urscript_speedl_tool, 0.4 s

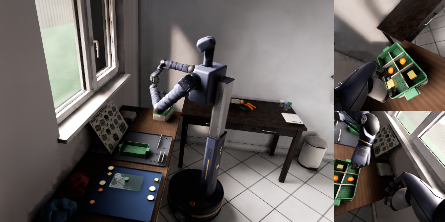R -71 831 2226, 0 100 0, -77 0 -64, 14, tips 15 32 125, 21 61 125, 4 61 126, -12 62 122, -28 63 109. L -37 980 2018, -5 99 -13, -35 -14 -93, 10, tips 16 -29 124, 16 -63 125, 6 -45 63, -10 -43 56, -22 -41 51. Base. Camera 1119, 2 45 89, 100 -5 0

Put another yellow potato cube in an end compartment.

speedl(in_tool([0.000, 0.000, 0.000, 0.00, 0.00, 0.00]), a=5) # right
rq_move(220) # right
set_thumb([0.000, 0.000, 0.000]) # right
set_index([0.000, 0.000, 0.000]) # right
set_middle([0.000, 0.000, 0.000]) # right
set_ring([0.000, 0.000, 0.000]) # right
set_little([0.000, 0.000, 0.000]) # right
speedl(in_tool([0.002, -0.015, 0.066, 0.00, 0.00, -0.02]), a=5) # left
rq_move(255) # left
set_thumb([0.000, 0.007, 0.003]) # left
set_index([0.000, -0.006, 0.001]) # left
set_middle([0.000, 0.000, 0.000]) # left
set_ring([0.000, 0.000, 0.000]) # left
set_little([0.000, 0.000, 0.000]) # left
set_base([0.000, 0.000, 0.000])
